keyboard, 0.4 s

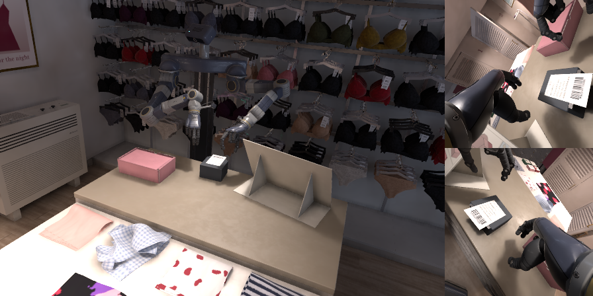R -96 668 1552, 0 100 2, 4 2 -100, 57, tips 15 11 124, 24 83 126, 6 83 125, -10 40 66, -22 39 59. L 80 648 1425, -14 89 -43, 84 33 44, 63, tips 15 -8 125, 24 -86 125, 6 -86 125, -10 -40 66, -21 -39 59. Base. Camera 820, 3 41 91, 100 -7 0

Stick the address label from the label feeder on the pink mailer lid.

L> x1 B -35 -4 10.5
